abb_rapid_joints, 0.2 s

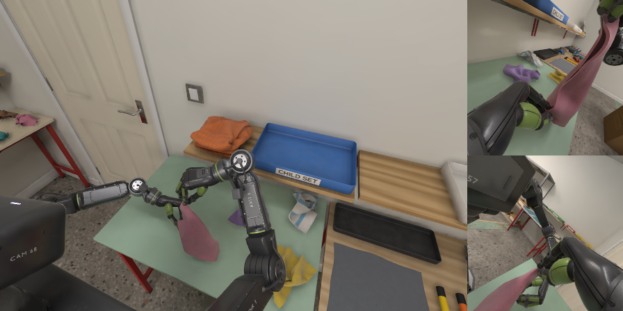R joints 60 15 -31 87 -71 100 129, 408 -6 350, -20 37 -91, -45 79 42, 0, tips 15 37 125, 23 48 125, 4 50 126, -13 47 121, -28 49 109. L joints 48 45 -66 93 119 -48 -4, 419 49 155, -54 -63 -56, -76 65 1, 0, tips 15 -37 125, 22 -53 126, 5 -49 126, -12 -47 122, -28 -49 110. Torso joints 450. Base. Camera 65 -306 923, 69 28 -67, 38 -92 0
T_ROB_R: MoveAbsJ [59.7,15.1,-31.4,87.3,-71.0,100.2,129.4], vmax, fine, tool0;
T_ROB_R: g_MoveTo 0.0;
T_ROB_R: Set_thumb [15.0,37.0,125.1];
T_ROB_R: Set_index [22.7,48.3,125.0];
T_ROB_R: Set_middle [4.0,50.1,125.5];
T_ROB_R: Set_ring [-12.5,47.0,121.2];
T_ROB_R: Set_little [-28.0,49.2,109.1];
T_ROB_L: MoveAbsJ [48.0,44.8,-65.7,92.7,119.3,-47.7,-3.8], vmax, fine, tool0;
T_ROB_L: g_MoveTo 0.0;
T_ROB_L: Set_thumb [15.4,-36.6,125.3];
T_ROB_L: Set_index [21.6,-52.8,126.4];
T_ROB_L: Set_middle [4.5,-49.1,126.4];
T_ROB_L: Set_ring [-12.4,-47.1,121.8];
T_ROB_L: Set_little [-28.0,-49.1,109.6];
Set_torso [449.5];
Set_base [0.0,0.0,0.0];

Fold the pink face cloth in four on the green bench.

T_ROB_R: MoveAbsJ [61.4,14.9,-33.5,85.4,-68.9,100.5,127.7], vmax, fine, tool0;
T_ROB_R: Set_thumb [17.2,60.3,115.5];
T_ROB_R: Set_index [19.9,37.0,120.6];
T_ROB_R: Set_middle [4.4,43.6,122.1];
T_ROB_R: Set_ring [-12.5,47.8,121.1];
T_ROB_R: Set_little [-27.8,49.7,109.0];
T_ROB_L: MoveAbsJ [46.8,41.3,-64.5,88.3,122.8,-50.6,-7.6], vmax, fine, tool0;
T_ROB_L: Set_thumb [17.6,-61.2,115.7];
T_ROB_L: Set_index [19.7,-37.7,120.1];
T_ROB_L: Set_middle [4.9,-40.5,121.8];
T_ROB_L: Set_ring [-12.4,-47.0,121.8];
T_ROB_L: Set_little [-27.9,-49.1,109.6];
Set_base [-0.2,0.0,0.0];
